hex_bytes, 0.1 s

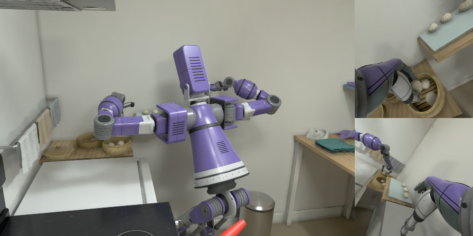R 150 430 1830, -46 88 8, -87 -47 16, 96, tips 15 -12 123, 21 106 124, 4 106 125, -13 107 122. L -331 565 1656, 0 100 0, 25 0 -97, 33, tips 16 -22 124, 23 -69 125, 7 -70 125, -10 -41 60. Base. Camera 724, 1 29 96, 100 -2 0

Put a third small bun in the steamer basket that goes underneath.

8008008008008008000008008008008008008008008008008008008008097FC8F48047F783CCF6800800800800800800800800800800800800800800800
